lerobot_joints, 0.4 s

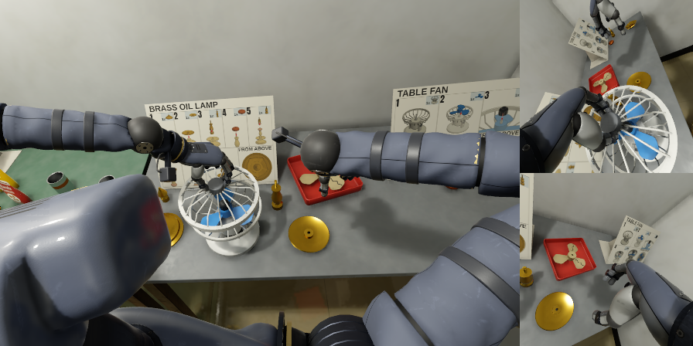R joints 130 51 -126 130 -109 83 -71, 470 -248 268, 0 1 -100, 83 -55 -1, 59, tips 14 10 124, 24 83 126, 6 84 125, -10 40 66, -21 39 59. L joints -55 147 53 115 105 -29 10, 471 36 252, -1 0 -100, -47 88 0, 32, tips 15 -21 124, 23 -68 126, 7 -68 125, -10 -43 56, -22 -42 51. Torso joints 675. Camera 28 -159 820, 64 12 -76, 8 -99 -8
{"right_j1.pos": 129.8, "right_j2.pos": 51.5, "right_j3.pos": -125.5, "right_j4.pos": 129.7, "right_j5.pos": -109.1, "right_j6.pos": 83.4, "right_j7.pos": -70.9, "right_grip.pos": 61, "right_thumb_x.pos": 14.4, "right_thumb_y.pos": 9.9, "right_thumb_z.pos": 124.4, "right_index_x.pos": 23.8, "right_index_y.pos": 83.4, "right_index_z.pos": 125.6, "right_middle_x.pos": 6.3, "right_middle_y.pos": 83.5, "right_middle_z.pos": 124.9, "right_ring_x.pos": -9.6, "right_ring_y.pos": 40.2, "right_ring_z.pos": 65.6, "right_little_x.pos": -21.4, "right_little_y.pos": 39.4, "right_little_z.pos": 59.1, "left_j1.pos": -54.8, "left_j2.pos": 146.6, "left_j3.pos": 53.4, "left_j4.pos": 115.1, "left_j5.pos": 105.2, "left_j6.pos": -28.8, "left_j7.pos": 10.3, "left_grip.pos": 33, "left_thumb_x.pos": 15.5, "left_thumb_y.pos": -21.0, "left_thumb_z.pos": 124.4, "left_index_x.pos": 23.5, "left_index_y.pos": -68.3, "left_index_z.pos": 125.7, "left_middle_x.pos": 6.7, "left_middle_y.pos": -67.8, "left_middle_z.pos": 125.4, "left_ring_x.pos": -9.9, "left_ring_y.pos": -42.6, "left_ring_z.pos": 55.8, "left_little_x.pos": -21.9, "left_little_y.pos": -42.0, "left_little_z.pos": 50.8, "t1.pos": 675.3}

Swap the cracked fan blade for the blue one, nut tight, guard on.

{"right_j1.pos": 128.6, "right_j2.pos": 65.0, "right_j3.pos": -122.7, "right_j4.pos": 131.0, "right_j5.pos": -113.7, "right_j6.pos": 78.5, "right_j7.pos": -92.3, "right_grip.pos": 62, "right_thumb_x.pos": 14.5, "right_thumb_y.pos": 9.4, "right_thumb_z.pos": 124.3, "right_index_x.pos": 23.7, "right_index_y.pos": 84.2, "right_index_z.pos": 125.6, "right_middle_x.pos": 6.2, "right_middle_y.pos": 83.1, "right_middle_z.pos": 124.9, "right_ring_x.pos": -9.6, "right_ring_y.pos": 40.1, "right_ring_z.pos": 65.6, "right_little_x.pos": -21.2, "right_little_y.pos": 39.4, "right_little_z.pos": 59.1, "left_j1.pos": -56.6, "left_j2.pos": 146.6, "left_j3.pos": 55.5, "left_j4.pos": 114.2, "left_j5.pos": 104.9, "left_j6.pos": -29.8, "left_j7.pos": 9.5, "left_grip.pos": 18, "left_thumb_x.pos": 18.6, "left_thumb_y.pos": -57.0, "left_thumb_z.pos": 111.5, "left_index_x.pos": 20.9, "left_index_y.pos": -48.5, "left_index_z.pos": 119.5, "left_middle_x.pos": 6.1, "left_middle_y.pos": -51.8, "left_middle_z.pos": 119.0, "left_ring_x.pos": -10.1, "left_ring_y.pos": -42.1, "left_ring_z.pos": 56.3, "left_little_x.pos": -21.5, "left_little_y.pos": -42.0, "left_little_z.pos": 50.8, "t1.pos": 674.2}
